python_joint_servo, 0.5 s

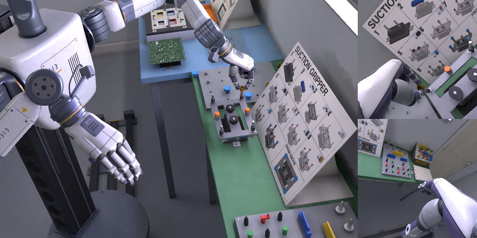R joints 89 63 -55 123 76 -99 54, 478 -262 1129, 0 0 -100, 100 0 0, 96, tips 15 -12 123, 21 106 124, 4 106 125, -13 107 122, -28 104 102. L joints 100 69 -106 115 54 -70 75, 547 346 939, 0 0 -100, -94 -35 0, 4, tips 15 -33 124, 16 -59 125, 7 -45 65, -10 -42 58, -21 -41 53. Torso joints 657. Base. Camera 934 -709 1754, -40 65 -64, 89 45 -10
right.servo_j([1.548, 1.102, -0.954, 2.149, 1.334, -1.727, 0.937])
right.gripper.move(0.096)
right.move_thumb(0.015, -0.012, 0.123)
right.move_index(0.021, 0.106, 0.124)
right.move_middle(0.004, 0.106, 0.125)
right.move_ring(-0.013, 0.107, 0.122)
right.move_little(-0.028, 0.104, 0.102)
left.servo_j([1.737, 1.210, -1.843, 2.014, 0.947, -1.218, 1.304])
left.gripper.move(0.004)
left.move_thumb(0.015, -0.033, 0.124)
left.move_index(0.016, -0.059, 0.125)
left.move_middle(0.007, -0.045, 0.065)
left.move_ring(-0.010, -0.042, 0.058)
left.move_little(-0.021, -0.041, 0.053)
torso.move(0.657)
base.move(0.000, 0.000, 0.000)

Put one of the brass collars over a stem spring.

left.servo_j([1.697, 1.205, -1.854, 2.009, 0.905, -1.189, 1.332])
left.gripper.move(0.000)
left.move_thumb(0.015, -0.035, 0.123)
left.move_index(0.016, -0.057, 0.124)
left.move_middle(0.006, -0.043, 0.069)
left.move_ring(-0.010, -0.041, 0.061)
left.move_little(-0.021, -0.040, 0.056)
